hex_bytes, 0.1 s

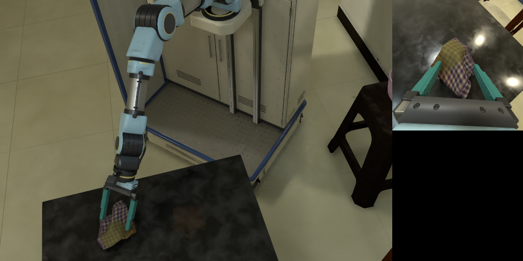R -362 1175 624, -29 75 -59, -90 -1 43, 80. Camera 1950, -8 77 63, 99 10 0

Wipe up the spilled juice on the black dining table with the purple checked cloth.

8008027F7800800800000
